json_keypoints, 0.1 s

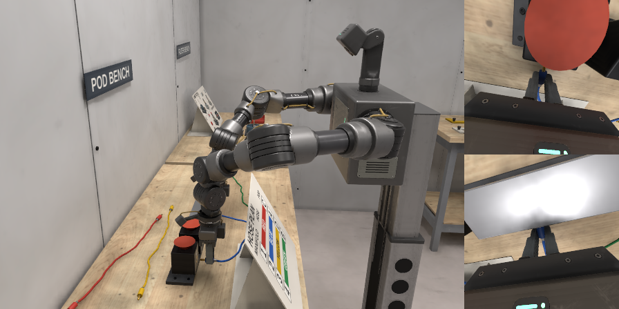R 556 46 52, 0 0 -100, -2 -100 0, 13. L 550 330 52, 0 0 -100, -3 -100 0, 13. Base. Camera 429 1339 733, 5 -94 -33, -100 -6 0
{"right": {"points": [555.5, 46.4, 171.8, 555.9, 63.1, 51.8, 555.1, 29.8, 51.8]}, "left": {"points": [549.7, 330.1, 172.1, 549.8, 313.2, 52.1, 550.8, 346.5, 52.1]}, "base": [0.0, 0.0, 0.000]}

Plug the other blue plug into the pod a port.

{"right": {"points": [557.3, 46.7, 171.5, 557.6, 57.2, 51.5, 557.2, 36.7, 51.4]}, "left": {"points": [550.3, 330.4, 171.7, 550.5, 320.1, 51.7, 551.1, 340.1, 51.7]}, "base": [0.1, 0.0, 0.000]}
